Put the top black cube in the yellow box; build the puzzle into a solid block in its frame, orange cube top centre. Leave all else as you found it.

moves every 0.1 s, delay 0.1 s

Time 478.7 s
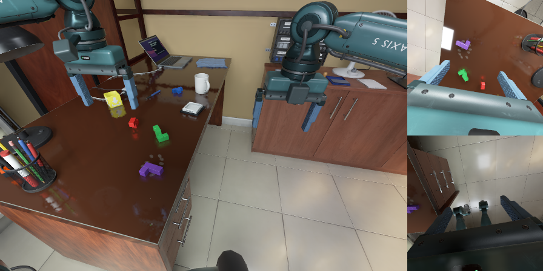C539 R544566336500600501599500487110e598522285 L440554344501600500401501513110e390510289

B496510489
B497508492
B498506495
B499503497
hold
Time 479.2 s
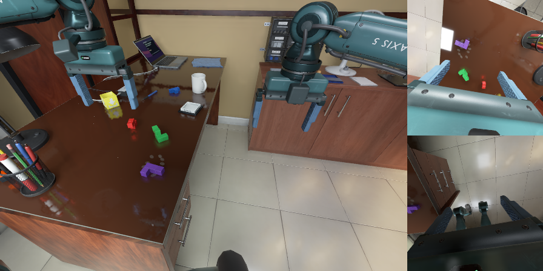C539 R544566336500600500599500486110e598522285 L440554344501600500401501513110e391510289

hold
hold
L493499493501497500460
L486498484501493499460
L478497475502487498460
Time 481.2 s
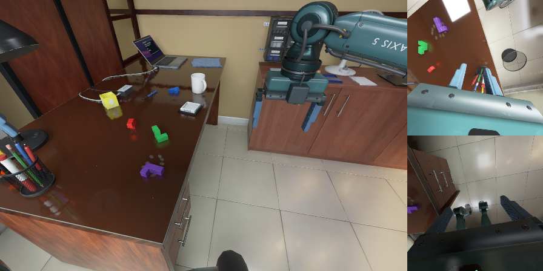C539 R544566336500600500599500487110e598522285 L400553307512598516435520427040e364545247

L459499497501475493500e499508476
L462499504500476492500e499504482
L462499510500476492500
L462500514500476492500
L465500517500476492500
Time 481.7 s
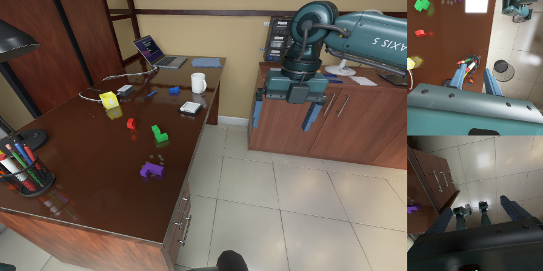C539 R544566336500600501599500487110e598522285 L379552309518596523478527406040e364546239

L466500520500476492500
L466501522499476492500
L467505523499477491500
L468509524499478491500
L469514522499478491500
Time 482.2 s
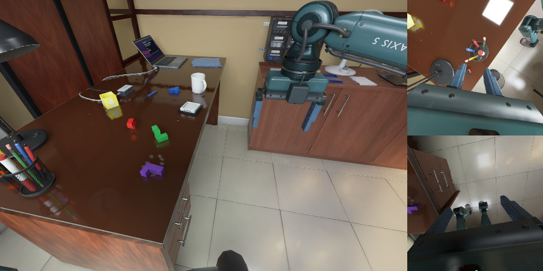C539 R544566336500600501599500487110e598522285 L360554321522593530524524406040e364544243

L470519521499478490500
L473526519499478490500
L478533517498479490500
L483538514498480490500
L487542511498481490500
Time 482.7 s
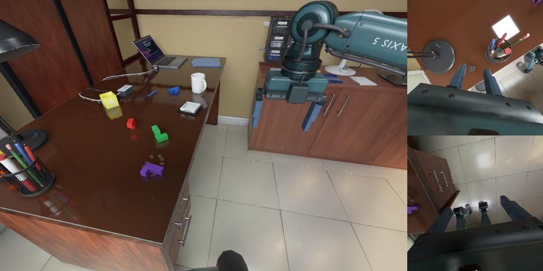C539 R544566336500600501599500487110e598522285 L347569330526590536562513423040e364543246

L492544507498482491500
Re500499500 L496543504499484492500e500506493
L499537502499488493500
L500526501499493495500
L500517500499496498500
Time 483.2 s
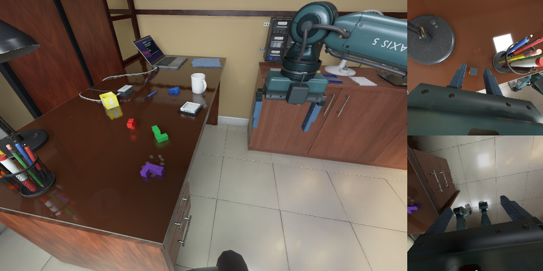C539 R544566336500600501599500487110e598522285 L344590332529587540581500441040e364545244

L500507500
hold
hold
hold
L500509500
L499517499500500499490
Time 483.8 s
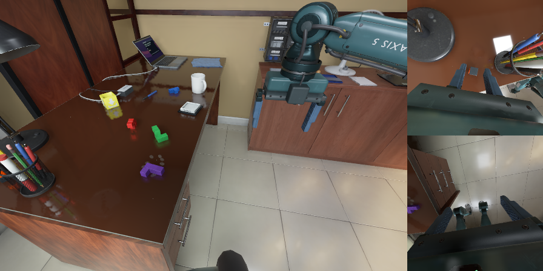C539 R544566336500600500599500486110e598522285 L344592332529587541581500442040e364545244

L499518499
L500513500
L500507500
hold
hold
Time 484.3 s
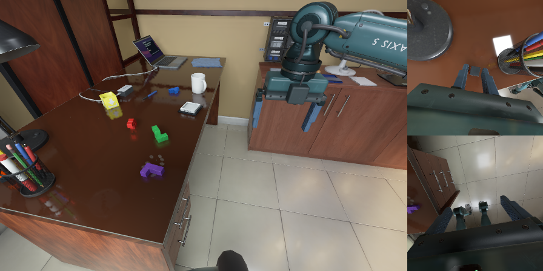C539 R544566336500600500599500487110e598522285 L344599332530587541581499442030e364545244

L500500500500500501470
hold
hold
hold
hold
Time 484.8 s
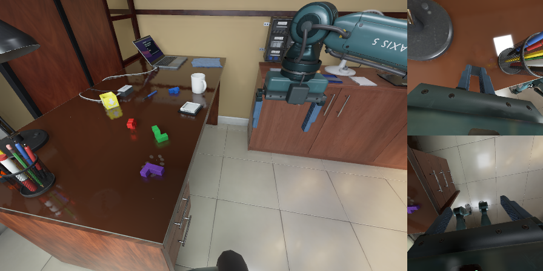C539 R544566336500600500599500487110e598522285 L344599332529587541581500442019e364545244

hold
L500488500
L500475500500501500500
L502460499500502500500
L503450498500503500500
L505444497500504500500
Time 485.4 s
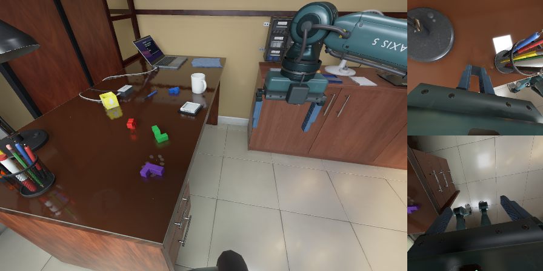C539 R544566336500600500599500487110e598522285 L345586331530587540580500441019e364544244

L508444496500504500500
L512449494500504500500
L515455492500504500500
L518464490499504500500
L521472489499503500500
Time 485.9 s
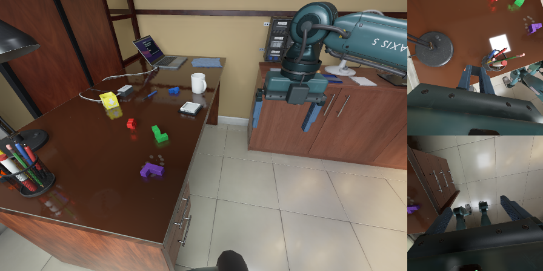C539 R544566336500600500599500487110e598522285 L350559328532587538576501435019e364543246

L525482487500503500500e500506493
Re499502501 L529491485500503499500e499509488
L538496483500504499500e500510483
L547498483500505500500e500508482
L555501486500505500500e500506486
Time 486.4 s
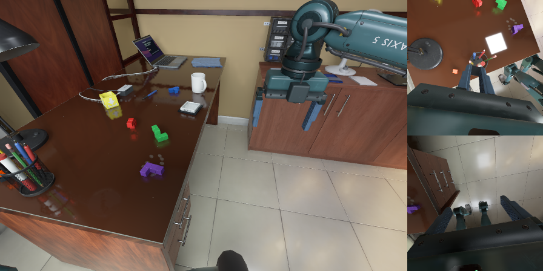C539 R544566336500600501599500487110e598522285 L367552320534587536572501430019e364546239

L559501493500505499500e500502493
L561501501499505499500e500498504
L560501507499505499500e500495513
L555503511500504499500e500493517
L547505511500503499500
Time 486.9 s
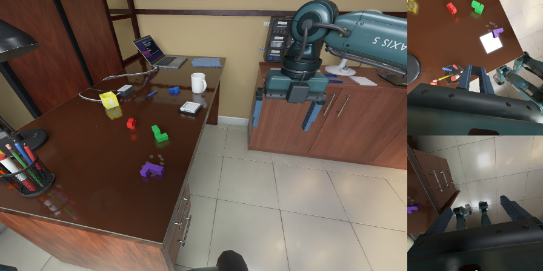C539 R544566336500600500599500487110e598522285 L398552320537587533566501425019e363545242

L533508508500503499500
L519509504
L508506502
L503502501
hold
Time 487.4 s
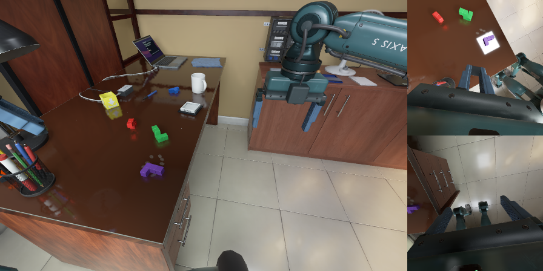C539 R544566336500600500599500487110e598522285 L410556323538587532563500423019e364544245

hold
hold
B503496501
B508490504
B514484507
B519478509
